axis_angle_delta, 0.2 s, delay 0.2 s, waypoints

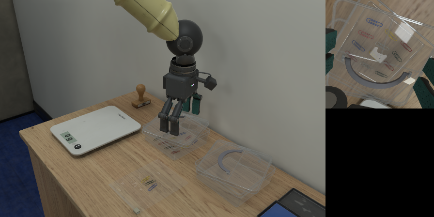R 554 -754 68, 0 0 -100, -90 43 0, 112. Camera -186 -768 534, 86 7 -50, 9 -100 1

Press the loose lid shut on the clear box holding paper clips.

position: 0.0 0.2 -0.7; rotation: -0.32 -0.41 0.86 0.6
